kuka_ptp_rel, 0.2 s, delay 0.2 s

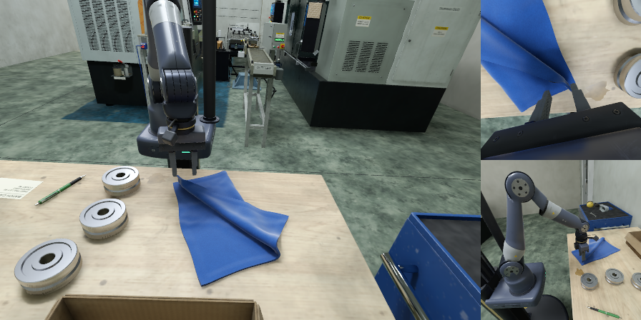R joints -20 29 98 0 53 8, 439 138 952, 0 0 -100, 21 -98 0, 40. Torso joints 516. Camera 991 264 1322, -86 3 -51, 0 100 6

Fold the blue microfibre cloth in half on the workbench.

PTP_REL {A1 -3.69, A2 3.22, A3 -7.94, A4 0.06, A5 4.76, A6 -1.08}
